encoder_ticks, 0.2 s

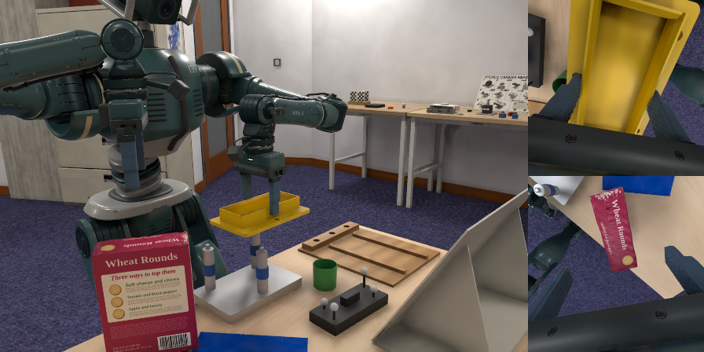R joints 105 65 -86 125 -74 101 9, 351 -251 1072, 0 0 -100, 80 -60 0, 110. L joints 74 23 -80 114 78 -99 -4, 358 39 937, 0 1 -100, -100 5 0, 74. Torso joints 404. Base. Camera 992 -625 1249, -66 70 -26, 73 68 -3
3239,2785,1075,3469,1201,3195,2148,110,2892,2315,1135,3351,2935,917,2000,74,404,0,0,2048

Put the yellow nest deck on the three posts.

3235,2787,1072,3472,1196,3190,2148,110,2890,2262,1120,3327,2924,924,2029,64,408,0,0,2048
